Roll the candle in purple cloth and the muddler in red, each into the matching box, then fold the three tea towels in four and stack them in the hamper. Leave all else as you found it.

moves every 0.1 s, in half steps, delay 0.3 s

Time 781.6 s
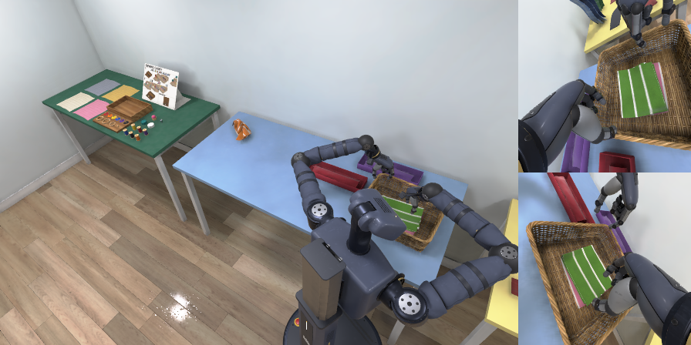C544 R642788472503600497507503600031t515515624i515578625m506544574r490540566l479539560e670739375 L625789521498600500402498519031t515485624i515422625m506456574r490460566l479461560e527763532

R539496471501528501500 L494496503499486499500
R538498472501526501500 L494498500499486499500
R536498474501524501500e499490472 L496498501500488500500
R536498477503522500500 L497498503500490500500
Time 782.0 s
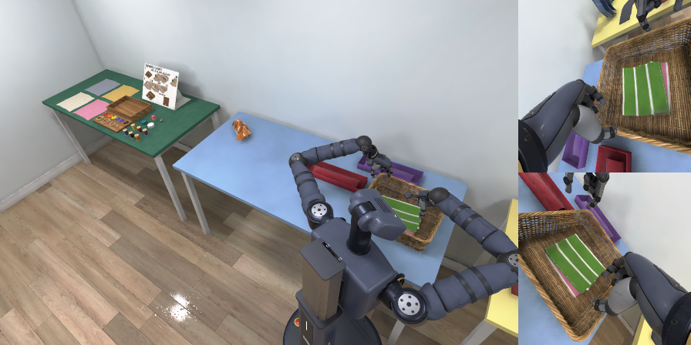C544 R651788465501600498529502596031t515515624i515578625m506544574r490540566l479539560e671737367 L623788522499600500400499508031t515485624i515422625m506456574r490460566l479461560e524763532

R535498478501520499500 L497498500500490500500
R531500480500518500500 L497500500501492499500
R525500483500516500500 L499500499500494500500
R515500490 L500500500500496500500
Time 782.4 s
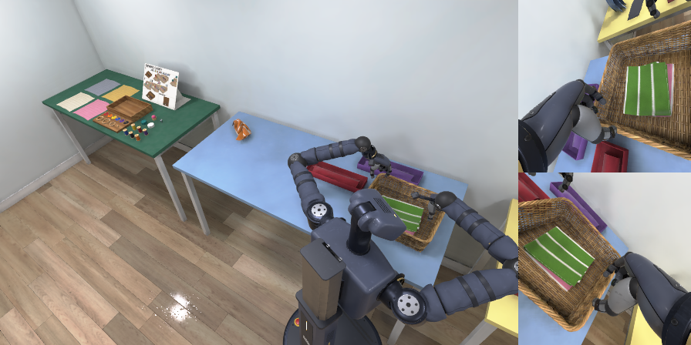C544 R659787459500600499545501589031t515515624i515578625m506544574r490540566l479539560e671735361 L622787522499600500400499499031t515485624i515422625m506456574r490460566l479461560e523763532

hold
R500500500500500500500
hold
B499500501
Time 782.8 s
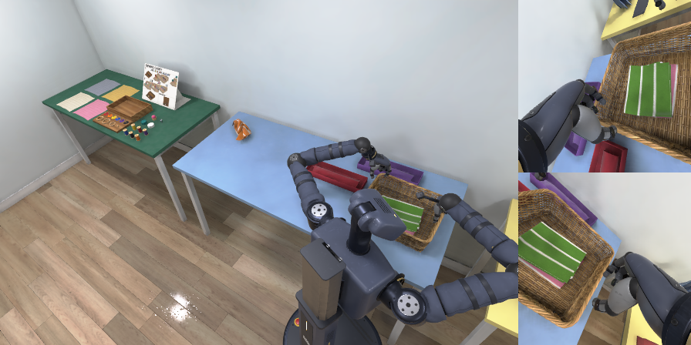C544 R663787456500600500553500585031t515515624i515578625m506544574r490540566l479539560e671735357 L622787522500600500400500495031t515485624i515422625m506456574r490460566l479461560e522763531

R500500500 B495500510
B488500525
R496498501 L494498500 B479499543
L490498502 B471499556
R492496500 L489498500 B467498564
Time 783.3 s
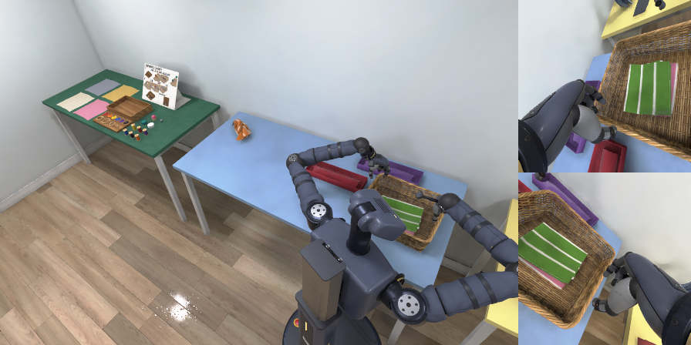C544 R661788458500600500551501586031t515515624i515578625m506544574r490540566l479539560e671736358 L619787523499600500400499493031t515485624i515422625m506456574r490460566l479461560e520763531

B466498566
B468498563
B473499553
B480499540
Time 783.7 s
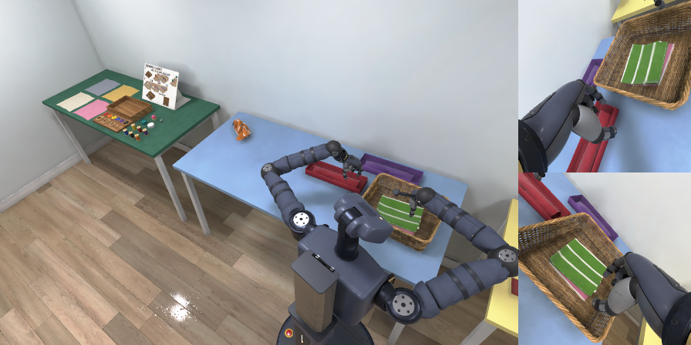C544 R637787469500600500536500593031t515515624i515578625m506544574r490540566l479539560e666736371 L584787526500600500403500476031t515485624i515422625m506456574r490460566l479461560e490763518

L506500500 B488500523
R506502500 B495500509
L509502503 B500500505
B501500511
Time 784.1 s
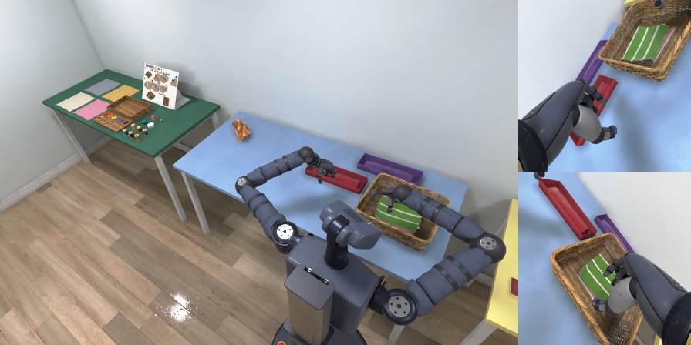C544 R617787474500600500522500598031t515515624i515578625m506544574r490540566l479539560e658735383 L556787523500600500407500462031t515485624i515422625m506456574r490460566l479461560e461763499

L500500500 B500500519
B500500527
L496498499 B500500533
B500500539
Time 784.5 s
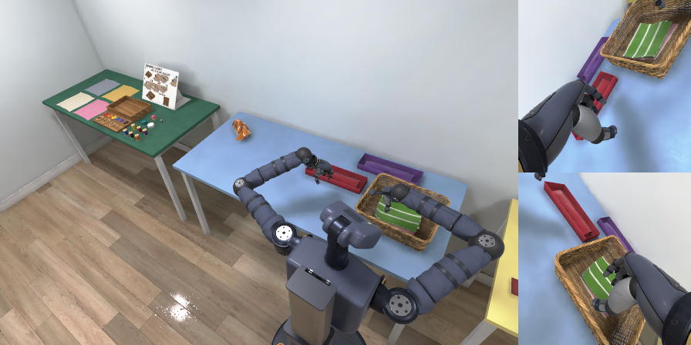C544 R615787476500600500520500598031t515515624i515578625m506544574r490540566l479539560e657736385 L553787523499600500408499460031t515485624i515422625m506456574r490460566l479461560e457763497

L500500500 B500500545
R497500500 B500500551
B500500556
L497500500 B500500561
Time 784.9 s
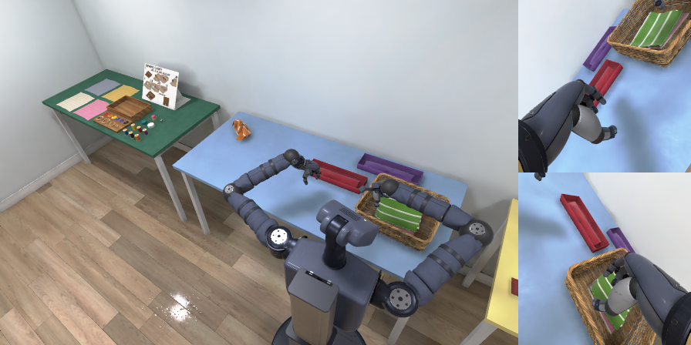C544 R604787484500600500509500600031t515515624i515578625m506544574r490540566l479539560e656736397 L537787524500600500413500451031t515485624i515422625m506456574r490460566l479461560e446763489

B500500565
B500500570
L499500499 B500500574
L499500499500498500500 B500500577
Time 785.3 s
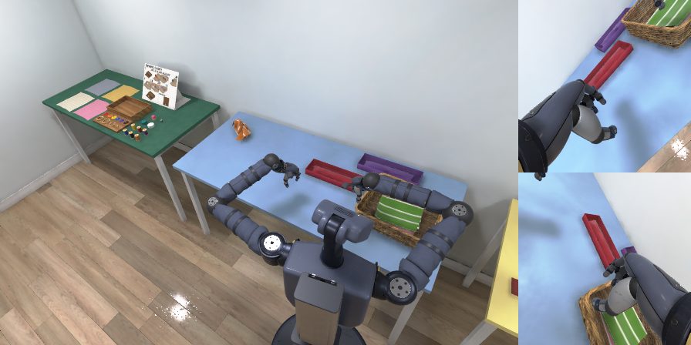C544 R584787495500600500492500600031t515515624i515578625m506544574r490540566l479539560e651736417 L511787523500600500423500437031t515485624i515422625m506456574r490460566l479461560e429763473

B500500579
R500500500 B500500582
R500500500 B500500584
L499498499 B500500585
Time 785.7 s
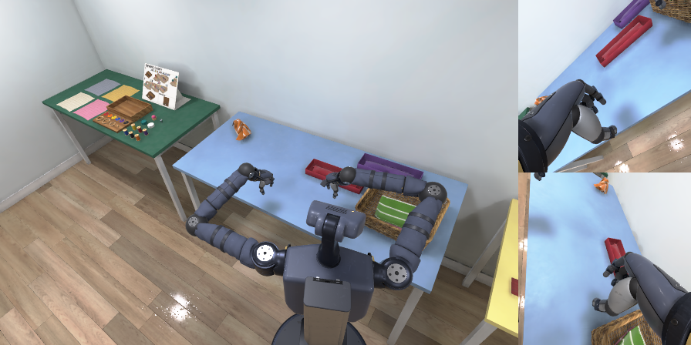C544 R556787503500600500470500595031t515515624i515578625m506544574r490540566l479539560e639736442 L479787514500600500439500420031t515485624i515422625m506456574r490460566l479461560e410763448

B500500586
B500500586
B500500586
B500500585
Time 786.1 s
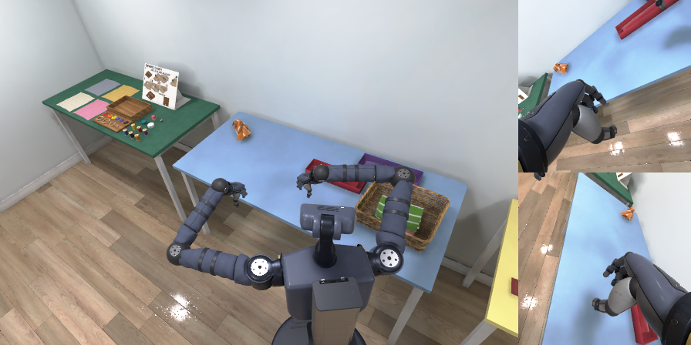C544 R524787505500600500447500585031t515515624i515578625m506544574r490540566l479539560e620736466 L447787497500600500461500408031t515485624i515422625m506456574r490460566l479461560e397763415

B500500583
B500500581
B500500578
B500500575
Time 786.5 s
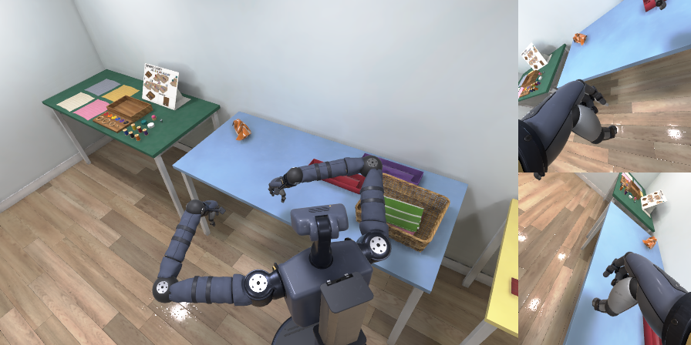C544 R492787499500600500427500569031t515515624i515578625m506544574r490540566l479539560e594736485 L419787471500600500486500401031t515485624i515422625m506456574r490460566l479461560e391763379

B500500571
L501500501 B500500567
B500500563
B500500558
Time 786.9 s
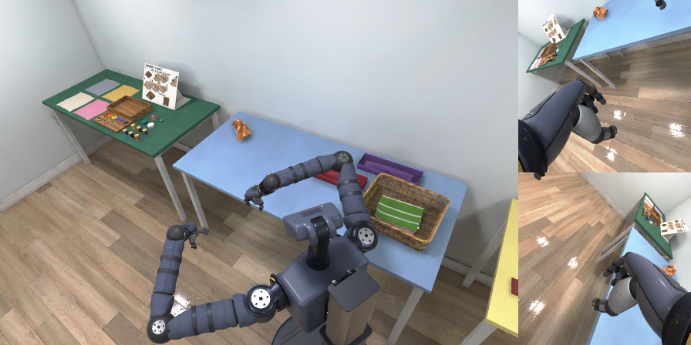C544 R465787486501600500413500550031t515515624i515578625m506544574r490540566l479539560e567736497 L401787442500600500509500400031t515485624i515422625m506456574r490460566l479461560e395763346

B500500552
B500500546
B500500541
R501500501 L501500501 B500500535
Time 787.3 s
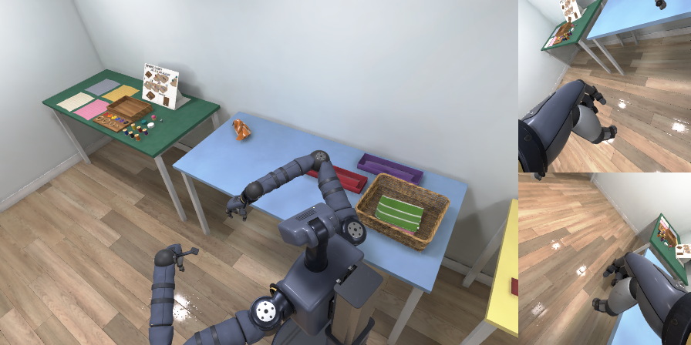C544 R446787472501600500406500533031t515515624i515578625m506544574r490540566l479539560e544736501 L391787417500600500527500404031t515485624i515422625m506456574r490460566l479461560e403763321

B500500528
R503500503 B500500521
L503498503500502500500 B500500514
L501498504 B500500508
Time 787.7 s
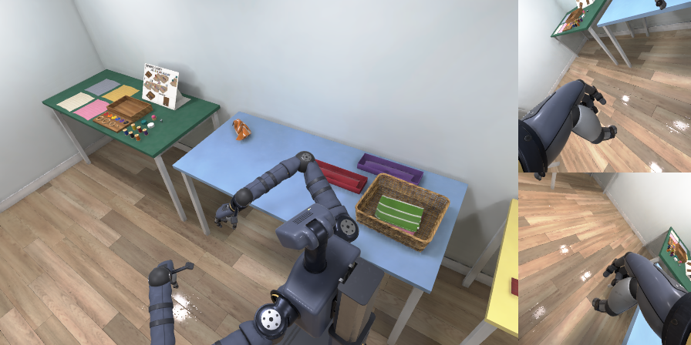C544 R436787461500600500402500522031t515515624i515578625m506544574r490540566l479539560e528736502 L387787400500600500538500408031t515485624i515422625m506456574r490460566l479461560e411763305

B501500502
B506500500
B512500499
B519500500
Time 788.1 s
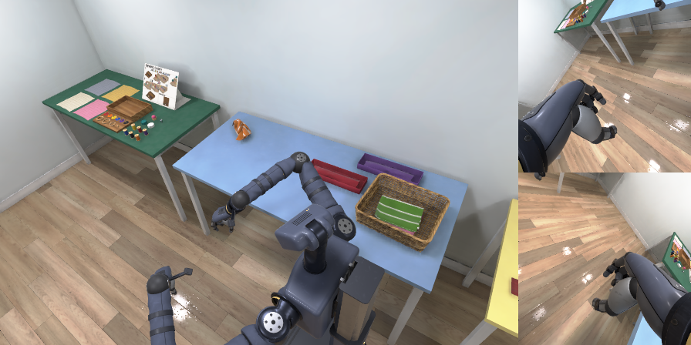C544 R433787458500600500402500518031t515515624i515578625m506544574r490540566l479539560e523736502 L387787395500600500541500409031t515485624i515422625m506456574r490460566l479461560e415763299

B525500500
B532500500
R499500501 B537500500
B543500500
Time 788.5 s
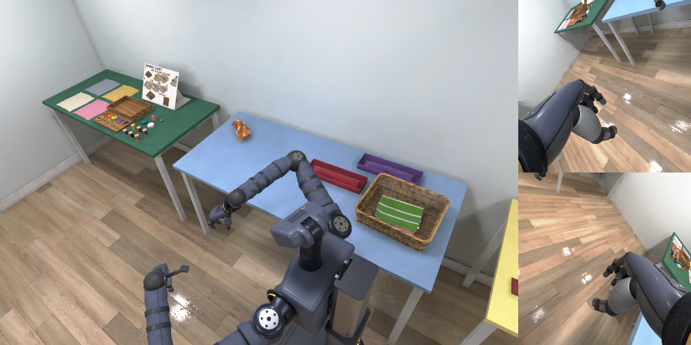C544 R428787461500600500402500519031t515515624i515578625m506544574r490540566l479539560e519736504 L382787399500600500541500409031t515485624i515422625m506456574r490460566l479461560e411763302

B548500500
B553500500
B557500500
B562500500
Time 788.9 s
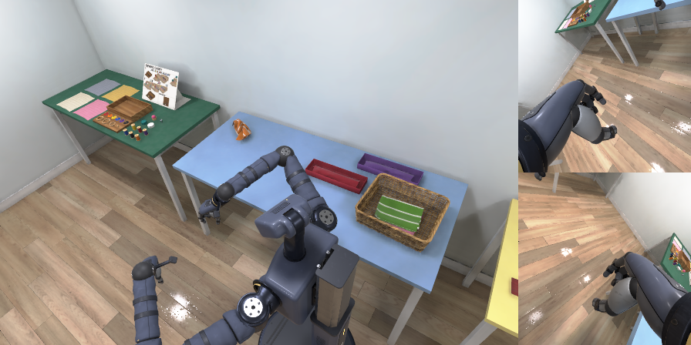C544 R415787472500600500402500519031t515515624i515578625m506544574r490540566l479539560e507736514 L369787409500600500541500409031t515485624i515422625m506456574r490460566l479461560e399763312

B565500500
B568500501
B570500501
B572500501
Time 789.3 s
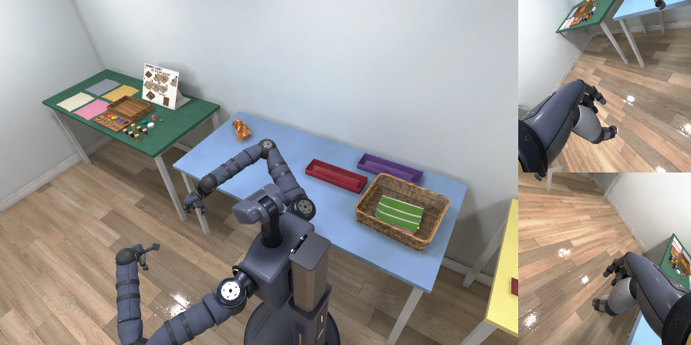C544 R395787488500600500402500519031t515515624i515578625m506544574r490540566l479539560e488736529 L349787425500600500541500409031t515485624i515422625m506456574r490460566l479461560e380763327

B573500500
B574500500
B574500500
B574500501
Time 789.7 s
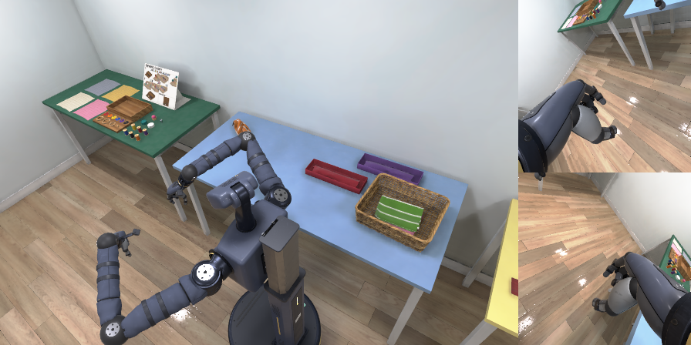C544 R371787506500600500402500518031t515515624i515578625m506544574r490540566l479539560e464736548 L325787444500600500541500409031t515485624i515422625m506456574r490460566l479461560e356763345

B572500501
B570500500
B568500500
B566500500
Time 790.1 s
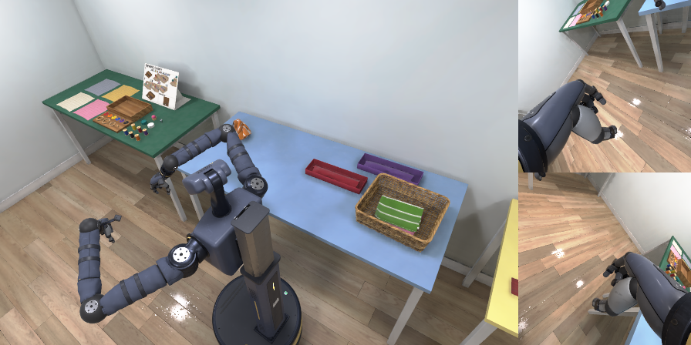C544 R346787526500600500402500518031t515515624i515578625m506544574r490540566l479539560e439736568 L300787463500600500541500409031t515485624i515422625m506456574r490460566l479461560e331763365

B563500500
B558500500
B554500501
B549500501
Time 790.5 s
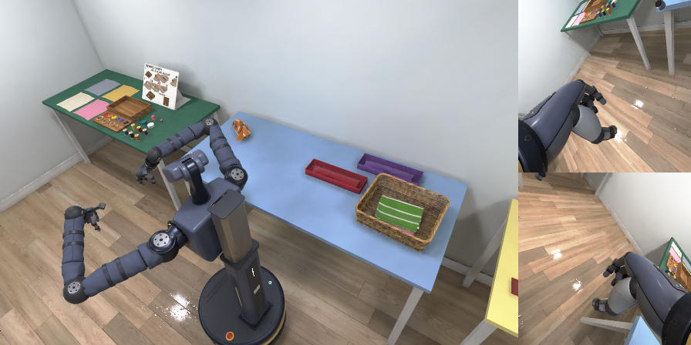C544 R323787544500600500402500518031t515515624i515578625m506544574r490540566l479539560e415736586 L277787481500600500541500409031t515485624i515422625m506456574r490460566l479461560e308763383

B544500500
B539500500
B533500500
B527500500
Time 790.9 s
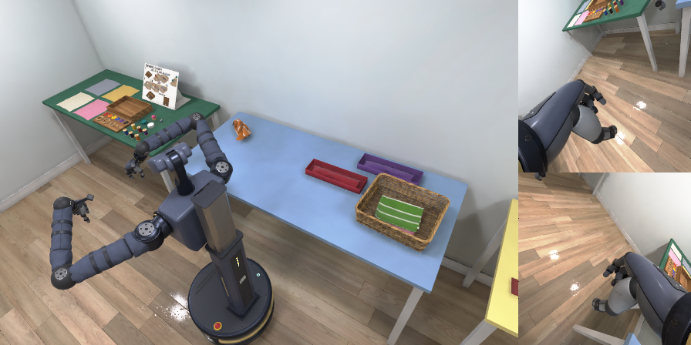C544 R305787558501600500402500518031t515515624i515578625m506544574r490540566l479539560e396736600 L259787495500600500541500409031t515485624i515422625m506456574r490460566l479461560e289763398

B520500500
B514500500
B507500500
B502500498
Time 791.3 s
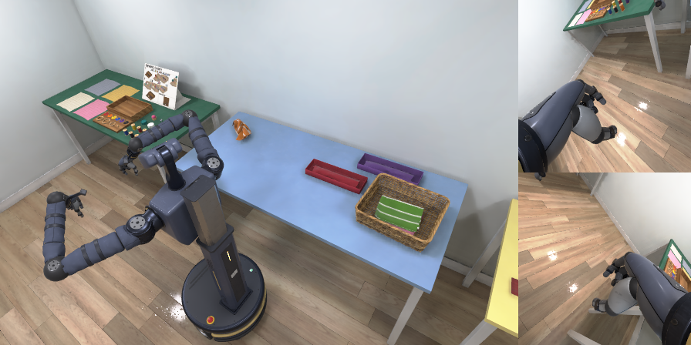C544 R294787566501600500402501518031t515515624i515578625m506544574r490540566l479539560e385736609 L248787504500600500541500409031t515485624i515422625m506456574r490460566l479461560e278763407

B501500493
B502500486
B504500477
L500502506 B505500469
